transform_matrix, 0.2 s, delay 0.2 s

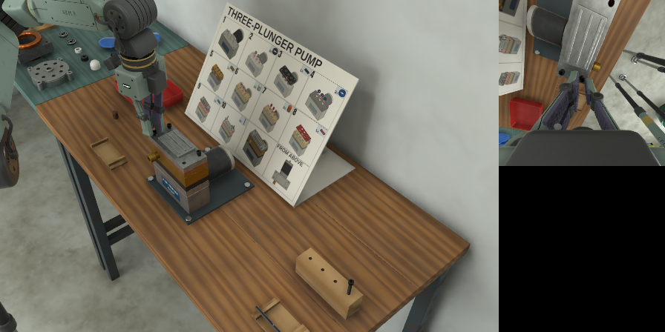R 542 0 165, 0 0 -100, -91 -40 0, 10. Base. Camera 246 -791 826, 41 60 -69, 82 -57 -1
matrix: 0.404 -0.915 -0.001 0.542 -0.915 -0.404 -0.003 0.000 0.002 0.002 -1.000 0.165; gripper: 0.010
base: 0.000 0.000 0.000

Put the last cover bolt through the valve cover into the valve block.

matrix: 0.405 -0.914 0.000 0.542 -0.914 -0.405 -0.003 -0.002 0.003 0.001 -1.000 0.172; gripper: 0.024
